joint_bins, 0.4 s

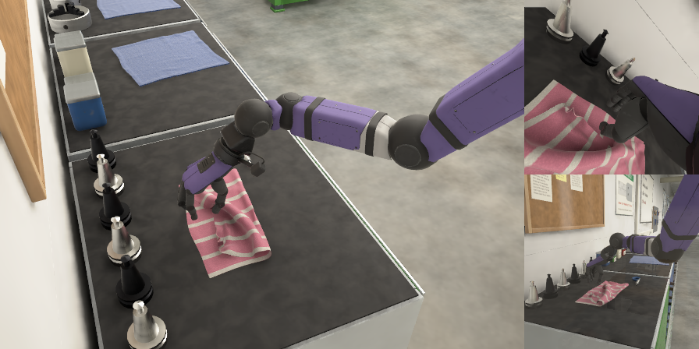R joints 33 30 65 -54 -55 5, 578 -187 1017, 3 -1 -100, 96 28 3, 32, tips 15 24 122, 21 72 123, 4 71 123, -12 72 120, -28 73 108. Torso joints 490. Base. Camera 478 558 1738, -3 -77 -64, -100 4 -1

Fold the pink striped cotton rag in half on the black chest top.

122 131 124 78 128 132 88 128 128 128 128 128 128 128 128 128 128 128 128 128 128 128 128 128 128 128
